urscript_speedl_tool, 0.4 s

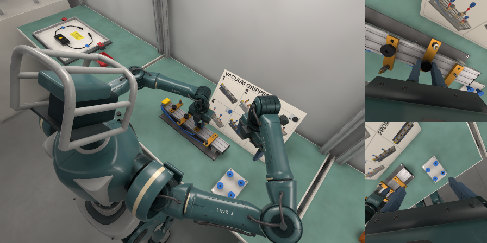R 240 647 387, 0 100 0, 33 0 -94, 110. L 88 825 604, 0 100 -1, 84 -1 -55, 26. Base. Camera 923, 0 80 60, 100 0 0

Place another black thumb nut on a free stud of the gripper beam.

speedl(in_tool([0.000, 0.000, 0.000, 0.00, 0.00, 0.00]), a=5) # right
rq_move(0) # right
speedl(in_tool([-0.001, 0.001, 0.000, 0.00, 0.01, 2.17]), a=5) # left
rq_move(255) # left
set_base([0.000, 0.000, 0.000])
